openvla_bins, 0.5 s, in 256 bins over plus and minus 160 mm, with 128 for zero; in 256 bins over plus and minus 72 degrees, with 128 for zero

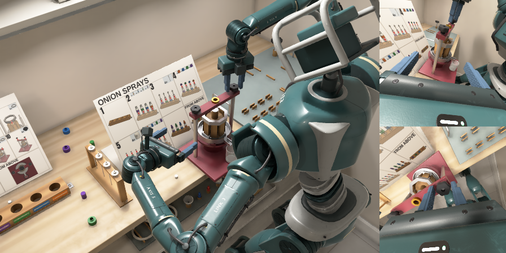R 152 -138 1358, 1 73 69, 94 -25 25, 39. L -35 38 1236, 58 -39 72, 81 37 -45, 109. Base. Camera 1057, -3 -74 -67

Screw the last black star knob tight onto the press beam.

128 128 128 127 52 57 90 128 128 128 128 128 128 252 128 128 128
